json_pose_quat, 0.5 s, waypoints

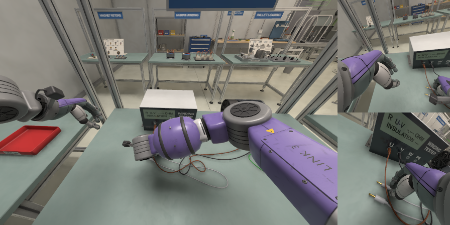R 462 77 18, 1 5 -100, 93 -37 -1, 10, tips 16 37 123, 23 62 124, 6 61 124, -10 40 65. L 432 275 241, 13 -35 -93, -94 -34 0, 23, tips 15 -27 124, 24 -65 125, 6 -66 125, -10 -40 66. Base. Camera 153 4 521, 78 4 -63, 5 -100 0
{"right": {"position": [0.462, 0.077, 0.018], "rotation": [0.017, -0.827, -0.562, -0.020], "gripper": 0.010, "thumb": [0.016, 0.037, 0.123], "index": [0.023, 0.062, 0.124], "middle": [0.006, 0.061, 0.124], "ring": [-0.010, 0.040, 0.065]}, "left": {"position": [0.432, 0.275, 0.241], "rotation": [0.109, 0.804, -0.563, 0.155], "gripper": 0.023, "thumb": [0.015, -0.027, 0.124], "index": [0.024, -0.065, 0.125], "middle": [0.006, -0.066, 0.125], "ring": [-0.010, -0.040, 0.066]}, "base": [0.000, 0.000, 0.000]}

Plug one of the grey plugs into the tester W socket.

{"right": {"position": [0.466, 0.088, 0.015], "rotation": [0.014, -0.827, -0.562, -0.018], "gripper": 0.018, "thumb": [0.015, 0.031, 0.125], "index": [0.024, 0.063, 0.125], "middle": [0.006, 0.065, 0.126], "ring": [-0.010, 0.040, 0.066]}, "left": {"gripper": 0.024, "thumb": [0.015, -0.027, 0.125], "middle": [0.006, -0.067, 0.125]}}
